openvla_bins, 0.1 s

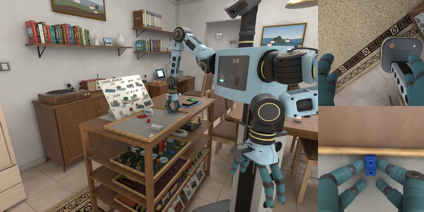R 100 37 1315, 2 96 27, 86 13 -50, 17, tips 18 -17 130, 19 16 130, -19 16 130, -19 -16 130. L 269 217 504, 2 96 27, -31 -25 92, 112, tips 19 66 131, 19 -66 131, -19 -66 131, -19 66 131. Base. Camera 421, -2 -96 -27

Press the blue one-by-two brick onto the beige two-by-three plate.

128 128 128 128 128 128 24 128 126 128 128 129 128 128 128 128 128 128 128 128 128 128 128 128 128 255 128 128 128 128 128 128 128 128 128 128 128 128 128 128 128
